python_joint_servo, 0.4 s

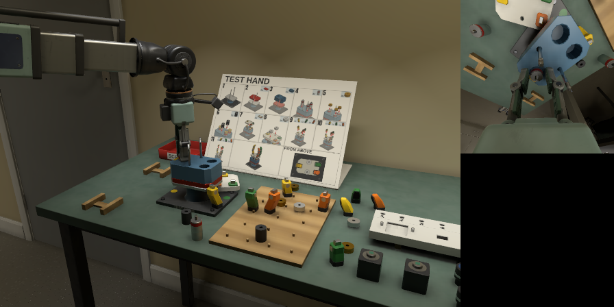R joints 30 82 57 92 0 -82 13, 569 -305 123, 0 0 -100, -68 -73 0, 32. Torso joints 706. Base. Camera -176 -850 456, 82 45 -35, 47 -88 -2
arm.servo_j([0.531, 1.431, 0.057, 0.092, -0.001, -1.432, 0.219])
arm.gripper.move(0.032)
torso.move(0.706)
base.move(0.000, 0.000, 0.000)

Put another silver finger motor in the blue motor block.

arm.servo_j([0.537, 1.520, 0.054, 0.089, -0.001, -1.521, 0.222])
